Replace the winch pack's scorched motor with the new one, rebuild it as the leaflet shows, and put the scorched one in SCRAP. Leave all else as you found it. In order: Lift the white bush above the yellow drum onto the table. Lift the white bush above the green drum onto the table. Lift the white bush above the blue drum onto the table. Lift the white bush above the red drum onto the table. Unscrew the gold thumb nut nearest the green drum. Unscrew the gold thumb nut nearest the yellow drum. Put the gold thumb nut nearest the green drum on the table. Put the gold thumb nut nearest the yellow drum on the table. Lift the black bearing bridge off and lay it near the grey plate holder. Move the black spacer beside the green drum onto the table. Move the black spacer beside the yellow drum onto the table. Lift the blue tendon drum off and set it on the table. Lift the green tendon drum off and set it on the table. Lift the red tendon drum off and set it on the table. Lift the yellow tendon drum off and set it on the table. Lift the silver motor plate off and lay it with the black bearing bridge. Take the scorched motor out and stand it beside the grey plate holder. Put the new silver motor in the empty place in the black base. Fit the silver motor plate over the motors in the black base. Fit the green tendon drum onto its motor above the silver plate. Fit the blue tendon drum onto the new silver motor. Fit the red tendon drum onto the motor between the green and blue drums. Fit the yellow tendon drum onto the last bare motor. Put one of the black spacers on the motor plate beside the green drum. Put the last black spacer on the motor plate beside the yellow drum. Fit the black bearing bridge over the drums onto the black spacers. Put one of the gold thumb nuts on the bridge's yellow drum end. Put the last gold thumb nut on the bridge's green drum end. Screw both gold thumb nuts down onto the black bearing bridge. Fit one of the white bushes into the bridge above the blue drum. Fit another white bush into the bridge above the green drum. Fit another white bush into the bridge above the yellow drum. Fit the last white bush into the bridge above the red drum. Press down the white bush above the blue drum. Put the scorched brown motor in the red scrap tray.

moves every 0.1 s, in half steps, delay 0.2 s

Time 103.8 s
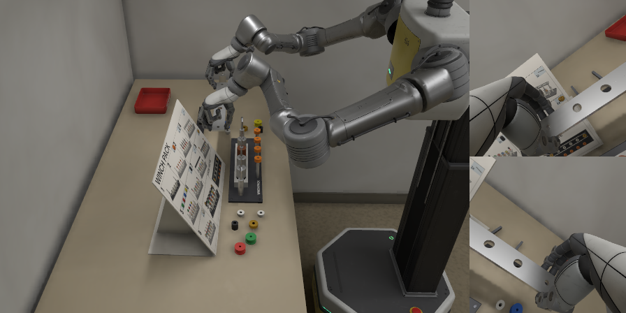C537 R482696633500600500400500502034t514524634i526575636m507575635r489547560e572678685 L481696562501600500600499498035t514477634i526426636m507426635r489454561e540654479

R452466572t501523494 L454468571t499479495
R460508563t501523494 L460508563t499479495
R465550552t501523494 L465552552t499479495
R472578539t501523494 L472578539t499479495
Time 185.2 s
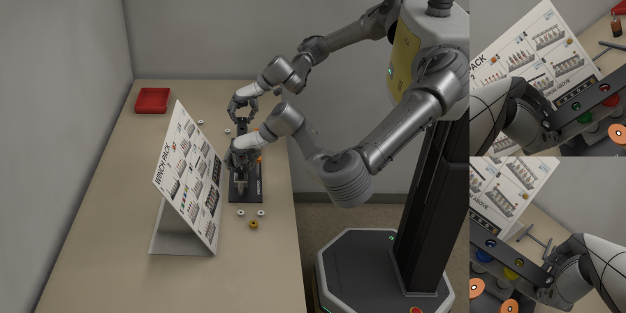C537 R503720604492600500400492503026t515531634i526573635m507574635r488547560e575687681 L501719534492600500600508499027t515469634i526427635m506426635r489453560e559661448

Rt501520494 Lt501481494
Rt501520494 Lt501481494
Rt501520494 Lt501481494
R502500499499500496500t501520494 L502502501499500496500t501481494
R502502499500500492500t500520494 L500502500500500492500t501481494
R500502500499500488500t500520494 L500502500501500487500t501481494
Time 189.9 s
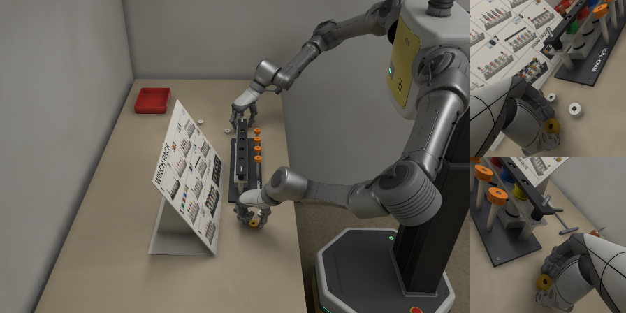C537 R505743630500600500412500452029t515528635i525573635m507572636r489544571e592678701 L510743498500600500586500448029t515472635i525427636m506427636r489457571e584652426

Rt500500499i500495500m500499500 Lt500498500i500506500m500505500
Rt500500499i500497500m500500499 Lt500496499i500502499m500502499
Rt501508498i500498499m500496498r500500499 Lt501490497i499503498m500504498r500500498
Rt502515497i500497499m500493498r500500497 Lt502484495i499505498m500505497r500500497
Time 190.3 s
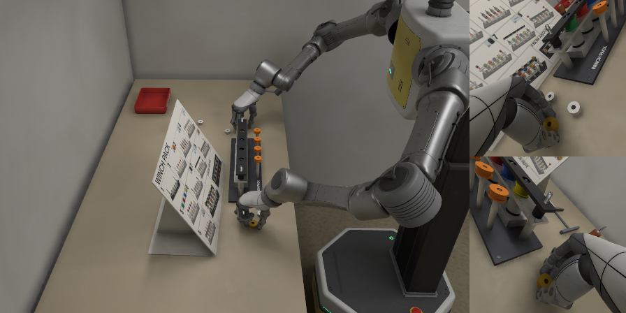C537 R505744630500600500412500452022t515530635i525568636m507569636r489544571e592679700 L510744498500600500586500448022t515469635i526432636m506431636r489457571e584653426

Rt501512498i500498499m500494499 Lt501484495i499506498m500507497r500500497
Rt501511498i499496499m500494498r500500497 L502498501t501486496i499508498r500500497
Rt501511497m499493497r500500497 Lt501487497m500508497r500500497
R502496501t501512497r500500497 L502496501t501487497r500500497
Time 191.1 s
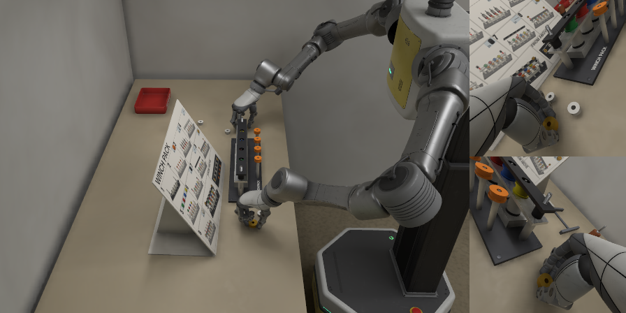C537 R505742630500600500412500452020t515532634i525568635m506568636r489544566e592678701 L510742498500600500586500449020t516468634i526432635m507431635r489457565e584652425

R496394464500522500500t501514496i499494498m500492497r500501497e461480488 L486412560500476500500t501488497i499505499m499506498r500499498e460482520
R496398457500524500500t501515496m500491497e455484480 L485414565500474500500t501487496i499506498m499507497r500499498e447486525
R496420449500528500500t501515496r500501499e446500465 L483418571500472500500t501485496i499507498r500498499e440494538
R496446443500534500500t501515496r500501499e444518449 L482428576498470501500t501486496m500508497e431504549
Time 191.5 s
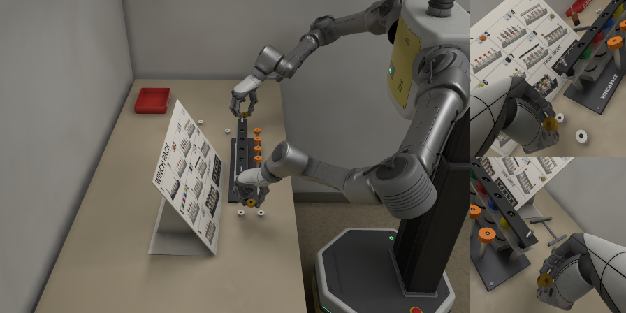C537 R505724625500600500408500462019t516532634i525567635m506568636r489545562e587673701 L508726506500600500592500460020t516468634i525432635m507431635r489455562e580647427

R495470439500536500500t501515496 L481452578498468501500t501486496e424516563
R495488439502536499500t501515496 L481476578500466500500t501486496
R496500449502530499500t501515496 L486494568500470500500t501486496
R498502463500522500500t501515496 L489500551498478501500t501486496
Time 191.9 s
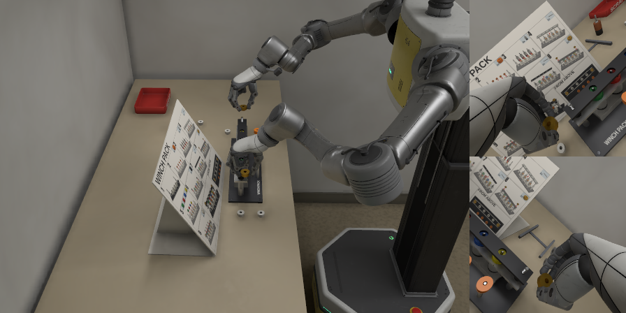C537 R503711613500600500401500485019t516532634i525567635m507568636r489546560e576676692 L504712522500600500598500482020t516467634i525432635m506431635r489453561e566648437

R500500479501512502500t501515496 L496500528t501486496
Rt501515496 Lt501486496
R504498499t501515496 Lt500488497i499505499m500506498
Rt501515496 Lt500490498i500504499
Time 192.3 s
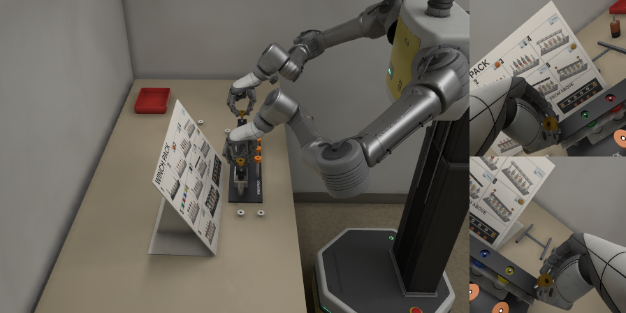C537 R502712605500600500400500502019t516532634i525567635m507568636r489546560e570681681 L501712533500600500600500498020t516467634i525432635m507431635r489453561e557653448

Rt501515496 Lt500490498
Rt501515496 Lt500490498m500506498
R502500499t501515496 L504500499t500490497
R502502501t501515496 L506504498t500490497
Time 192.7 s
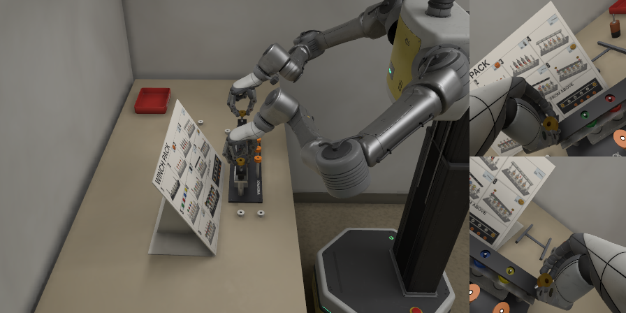C537 R502712605500600500400500502019t516532634i525567635m507568636r489546560e570681681 L501712533500600500600500498020t516468634i526432635m507431636r489453561e556653448

R502506501t501515496 L503510497t500490497
R502510501t500515496 L502512499t500490498
R502510499t500515496 L502510499t500490498
Rt500515496 Lt500490498
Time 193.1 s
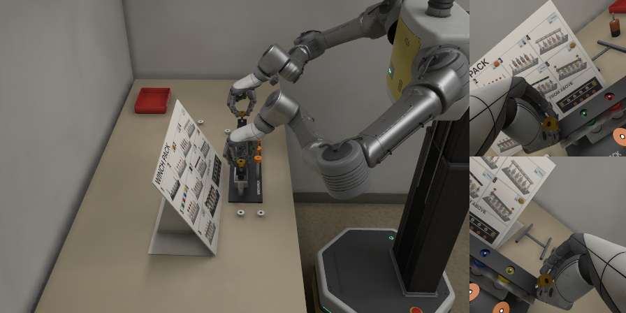C537 R502713605500600500400500502019t516532634i525567635m507568636r489546560e570682681 L501713533500600500600500498020t516468634i526432635m507431636r489453561e557654448

Rt500515496 Lt501490497
Rt500515496 Lt501490497i499504499
Rt500515496 Lt501490497
R502504501t501523493i499490498m500488495r500500501 L502502501t501484496i499507498m499508497
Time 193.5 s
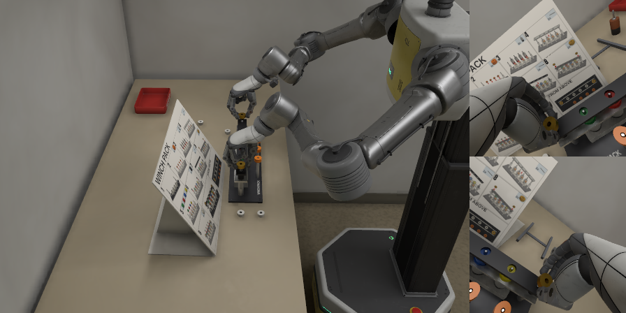C537 R502714605500600500400500502019t516532634i525567635m507568636r489546560e571682681 L501714533500600500600500498020t515468635i526432635m507431636r489453561e557655448

R502512501t502528490i498488496m499485493 L502510501t502480494i498509497m499510496
R502514499500524500500t502529490i498487496 L502512501500524500500t502480494
R500506500500568500500t502528489m499484492e479536433 L502506501500566500500t502480493i498510497m500512495e521462463
R502500499500588500500t502528489m500484493r500500499 L501498498502586499500t502478493i499510497
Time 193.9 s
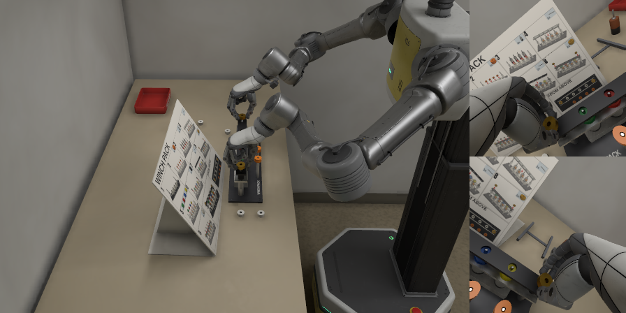C537 R502716605500600500400500502018t516533634i526567635m507568636r489546561e571683681 L501716533500600500600500498019t516467634i526432635m506431636r489453561e557656448

R501498498502578499500t502528489m500486494e470530417 L501498498502578499500t502476492i499512497m500513495
R501498496502566499500t502528489i497487495e433444469 L502498499502566499500t503473490i498513496m500514494
R501498498500558500500t501521493i498490497m500489496e407366508 L502498501502558499500t502478493i498510497m500511496
R501498502500536500500t500507498i499496499m500495498e432386511 L501496502502536499500t501492498i499503499m500504499
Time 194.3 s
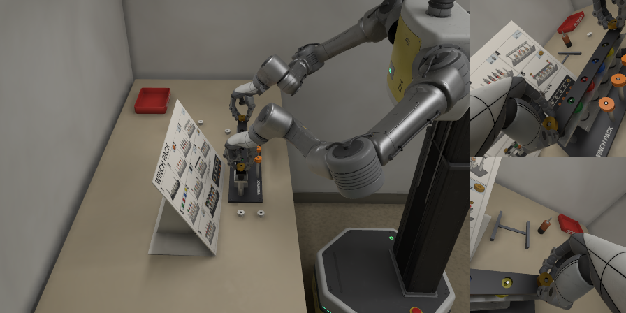C537 R502717605500600500415500553017t516534634i526567635m506567635r489546560e567691666 L501717533500600499585499447019t516467634i526433635m507432635r489453561e561646441

R501496504501514498500t500499500i501500500m501500500e470446502 Lt500500499i500499500m500499500
Ri500501500m500501500 L502496501500502500500t500500499i500498500
R502496501499492498500t500499500i500501500e494480508 L502496501500494500500t500500499m500499500
R502496501500454500500i499501500m500501500e502456543 L502498501500454500500i500499500m500499500
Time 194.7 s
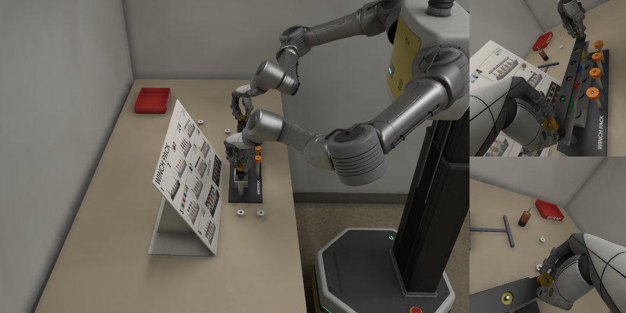C537 R502717605499600500434499575019t516532634i527568635m506568636r489546560e554671667 L501716533500600500567500426021t515469634i526433635m507431636r489453561e560639441

R502498501500414500500t500498500i500503500m500503500 L502498501500414500500t500502501i500497500m500497500
R502498501498396499500t499494500i500507500m500506500r500499504 L502498501501396502500t499506501i500493500m500493500r500501503e487576535
R502498501498398499500t499494500i500506500r500499506 L502498499499398502500t499505500i499492499m500494499r500502506
R502500487498436501500t499496500i499504500r500499506 L501502487499434502500i499495500m500497500r500503507
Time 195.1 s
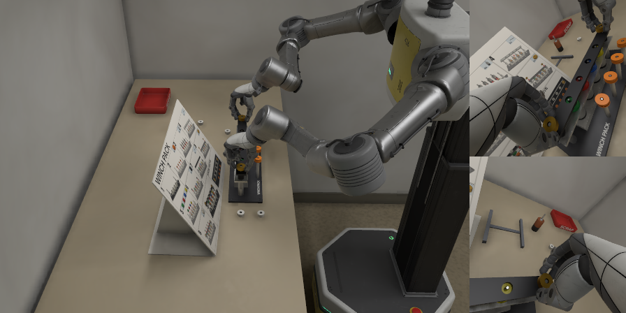C537 R502717605500600501413499549023t515530634i526569635m506570636r489546560e555664676 L501716533501600500587499451024t515470634i526430636m507429636r489453561e561647441

R503502472496476501500t500499500m501501500r500499506 L500506471i500499500r500502507
R512500468r500499505 L511504466m500501500
R525498485t500501500r500499504 L523500485i500501500r500500503
R521498538 L521498538
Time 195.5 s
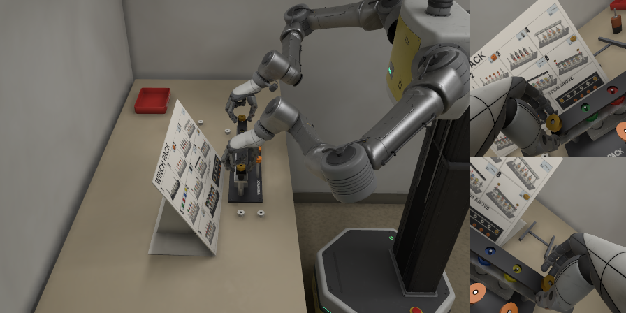C537 R502717602500600501400500502034t514525634i526575635m506576636r489545567e559658684 L501717530500600501600500498035t514474634i525423635m507424636r489457568e560656445

R507500583r500499501 L507498583r500500501e452520564
R479502573m499494498 L481498572i500505499
R460500528 L461496525
R469496457 L469498455500500500500
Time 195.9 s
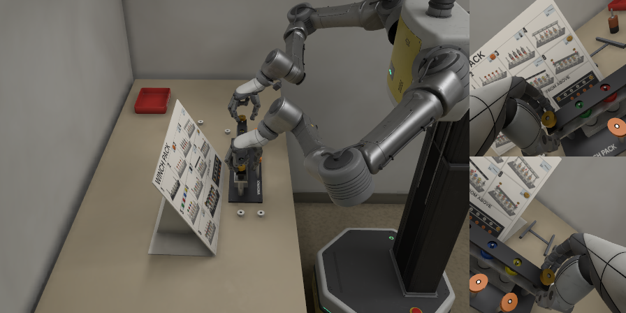C537 R505717607500600500400500502037t514526634i527580636m507578636r489544571e564657690 L503717535499600501600501499037t514474634i525422636m507421636r489457571e557658450

R491496411 L491500411
R525496428m500501500e468518455 L525500426e541482447
R543496477t501506499 L543498477t501494500
R536500546 L537498548t500498500
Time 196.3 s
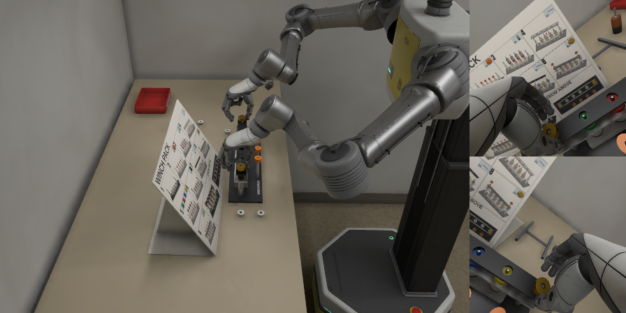C537 R499717603501600500400501502039t513520635i526576636m507575635r489543571e560659685 L498717531500600500600500498039t514479634i525425635m507424635r489457571e558656447

R513500590 L511496590
R480502574m499495499 L480498576i501504500
R461502524e491486496 L461498525e477494527
R468496453e458502456 L469498455e510478478
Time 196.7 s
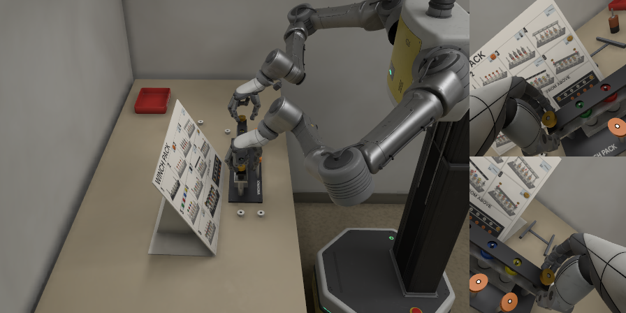C537 R505717607500600500400500502037t515526634i527580636m507579636r489543571e565658690 L503717535499600500600501499036t515474634i525422635m507421636r489457571e557658450

R491496411e450518433 L493498410e539476441
R525494428t500501500 L524500424t500499500e541486447
R544496479t501507499 L541498478t501495500
R537500548t500502500 L537498548t500499500
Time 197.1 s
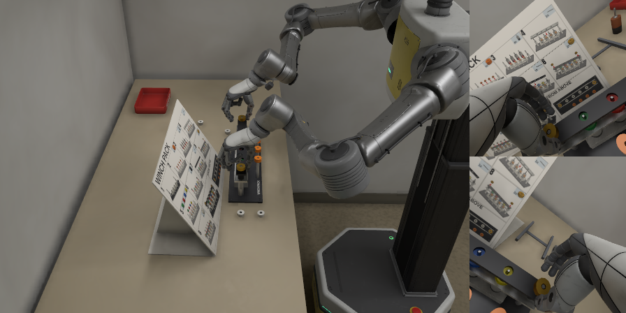C537 R499717603501600500400501502039t514520635i526576636m507576635r489543571e559658684 L498717531500600500600500498038t514479634i526425635m507424635r489457571e558655447

R513500590 L511496590
R480502574t500499500 L482498576
R461502524e491486496 L461498525e477494527
R469496455 L468498453e510478476
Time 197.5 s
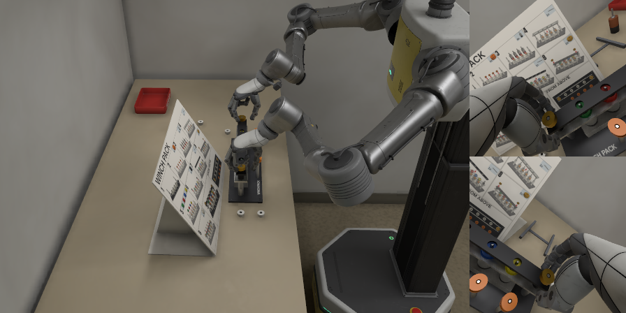C537 R505717607500600500400500502037t515526634i527580636m508578636r489543571e565658690 L503717535499600500600501499037t514474634i526423636m507421636r489457571e557659450

R491496411 L491498411e539474441
R525494428t500501500 L524500424
R543496477t501507500 L543498477t501495499
R536500546t500502500 L537498548
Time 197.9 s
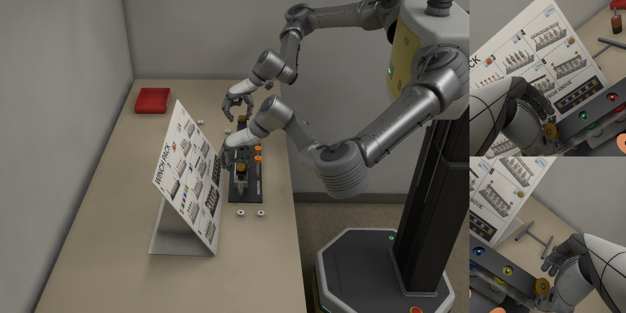C537 R499717603501600500400501502040t513520634i526576636m507576635r489543571e559658685 L498717531500600500600500498039t514479635i526425636m507424635r489457571e558655447

R513500590 L511496590
R480502576 L480500576e453510561
R461502525 L461498525e475492528
R468496453e458502456 L470498454e514484475
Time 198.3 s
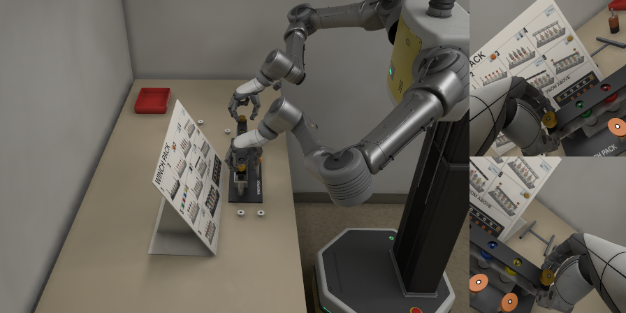C537 R505717607500600500400500502037t515526634i527580636m508578636r489543571e564658690 L503717535499600500600501499036t515474634i526423636m507421636r489457571e557659450

R491496411e448514434 L493500410e540478443
R525494428 L522498425t500499500
R543496477t501507499 L541498478t501495500
R537500548t500502500 L537498548t500499500
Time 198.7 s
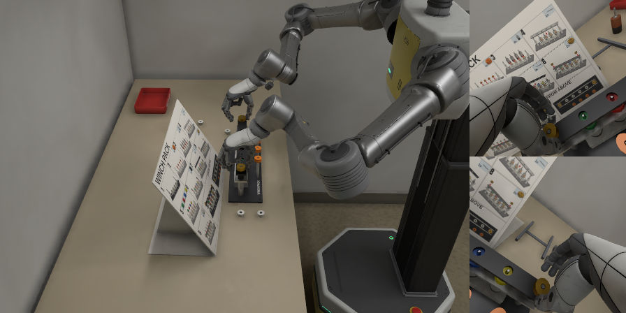C537 R499717603501600500400501502040t513520635i526576636m507576635r489543571e559658685 L498717531500600500600500498038t514479634i526425636m507424635r489457571e558656447

R513500590 L513496590
R480502574e526476538 L482498576
R461502525e491484498 L461498525e475494528
R469496455 L469498455e510478476
